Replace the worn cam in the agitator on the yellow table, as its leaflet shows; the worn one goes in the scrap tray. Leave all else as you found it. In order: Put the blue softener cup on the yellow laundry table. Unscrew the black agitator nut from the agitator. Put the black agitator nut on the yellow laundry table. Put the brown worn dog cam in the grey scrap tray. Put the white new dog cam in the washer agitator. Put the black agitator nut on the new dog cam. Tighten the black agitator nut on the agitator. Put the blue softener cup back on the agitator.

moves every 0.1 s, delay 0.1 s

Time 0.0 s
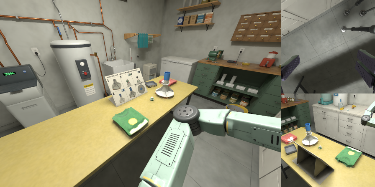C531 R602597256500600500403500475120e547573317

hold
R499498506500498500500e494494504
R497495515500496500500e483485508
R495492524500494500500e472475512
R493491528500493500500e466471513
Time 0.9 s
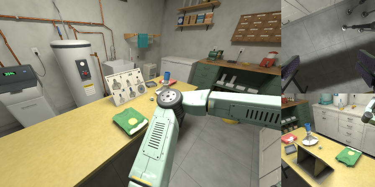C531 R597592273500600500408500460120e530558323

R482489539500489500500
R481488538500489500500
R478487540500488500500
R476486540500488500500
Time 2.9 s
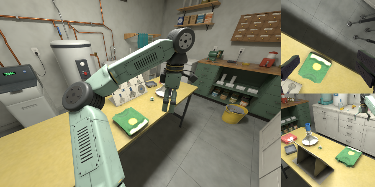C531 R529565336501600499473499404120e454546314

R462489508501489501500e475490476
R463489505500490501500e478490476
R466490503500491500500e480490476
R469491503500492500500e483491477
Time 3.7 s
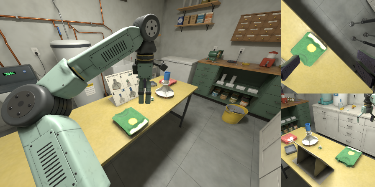C531 R503557339500600500498500400120e438539296

hold
hold
R500500500
B500500504
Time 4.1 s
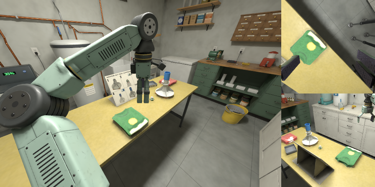C531 R502557339500600500499500400120e437539294

B500500515
B500500529
B500500545
B500500557
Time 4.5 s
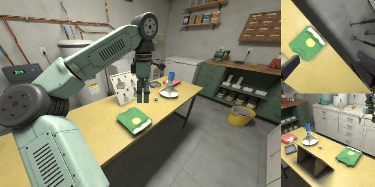C531 R502556339500600500499500400120e439538295

B500500566
B500500571
B500500575
B500500574
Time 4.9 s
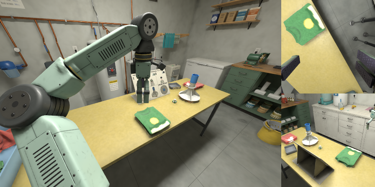C531 R502556339500600500499500400120e440538296

B500500569
B500500560
B500500551
R500500500500500500500 B500500538
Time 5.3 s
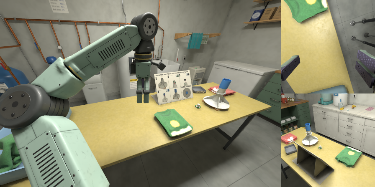C531 R502556339500600500499500400120e439539296

B500500523
hold
B500499501
B500497499
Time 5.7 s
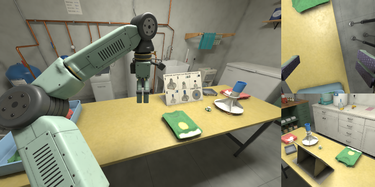C531 R502556339501600500499500400120e437539294

B501494500
B501492500
B501490501
B501488501
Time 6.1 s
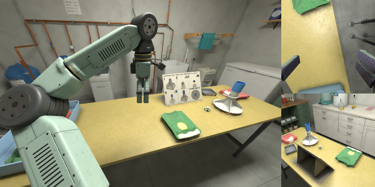C531 R502557339500600500499500400120e436539294

B502486500
B502483500
B503481500
B503479500
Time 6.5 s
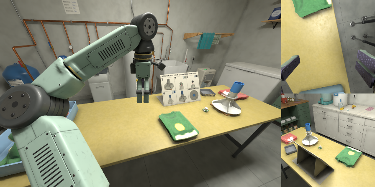C531 R502556339500600500499500400120e436539294

B503478500
B502476500
B503474500
B503472500
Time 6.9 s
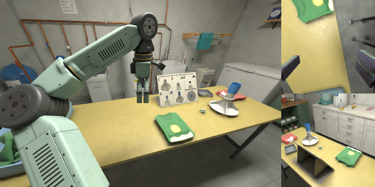C531 R502556339500600500499500400120e436539294

B504469500
B504468500
B504467500
B504466501
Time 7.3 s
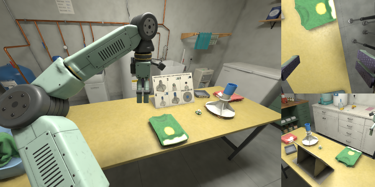C531 R502556339500600500499500400120e435539294

B504464501
B505462500
B505460500
B505459500
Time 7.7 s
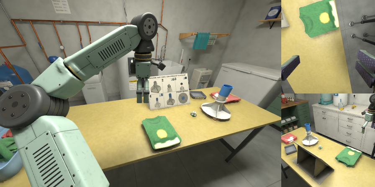C531 R502556339500600500499500400120e435539293

B505458500
B505457500
B505456500
B506455500
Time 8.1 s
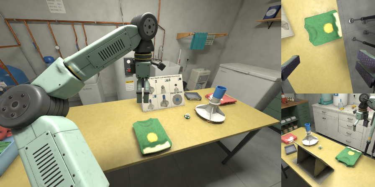C531 R502556339500600500499500400120e435539293

B506454500
B506453500
B506452500
B506451500
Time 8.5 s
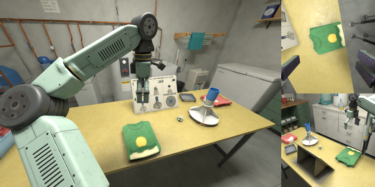C531 R502556339500600500499500400120e435539293

B506451501
B505452501
B506452500
B506451500
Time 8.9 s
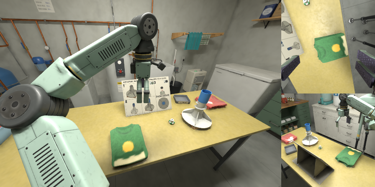C531 R502556339500600500499500400120e435539293

B506450500
B506450500
B506451500
B506451500
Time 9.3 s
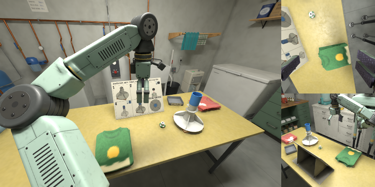C531 R502556339500600500499500400120e434539293

B506451500
B506451500
B506452501
B506453501
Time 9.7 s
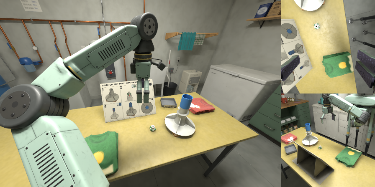C531 R502556339500600500499500400120e434539293

B505454500
B505453500
B505453500
B506455500
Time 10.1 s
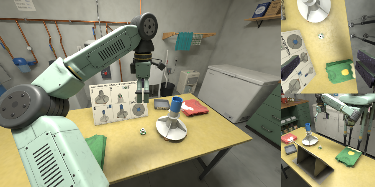C531 R502556339500600500499500400120e435539293

B506457500
B505458500
B505458500
B505460500
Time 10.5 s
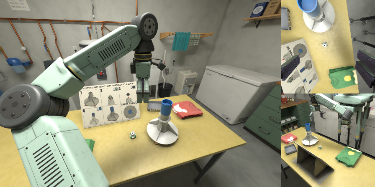C531 R502556339500600500499500400120e435539293

B505461500
B504463501
B504464500
B504466500
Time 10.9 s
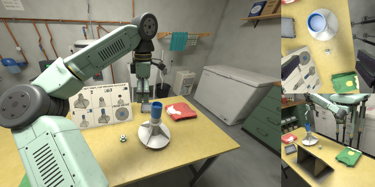C531 R502556339500600500499500400120e435539294

B504467500
B504469500
B504471500
B503474500
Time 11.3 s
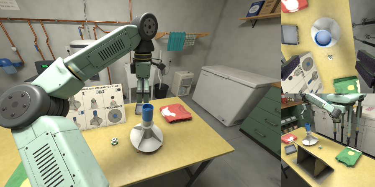C531 R502556339500600500499500400120e435539294

B503476500
B503477500
B503479500
B502481500
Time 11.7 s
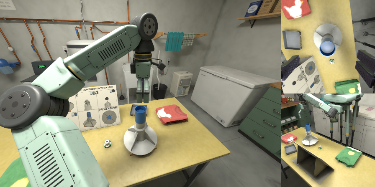C531 R502556339500600500499500400120e436539294

B502483500
B502485500
B501487500
B501489500
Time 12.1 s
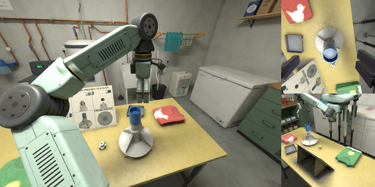C531 R502556339500600500499500400120e436539294

B501492501
B501494501
B500496500
hold
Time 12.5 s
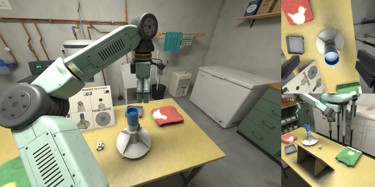C531 R502557339500600500499500400120e437539294

hold
hold
hold
hold
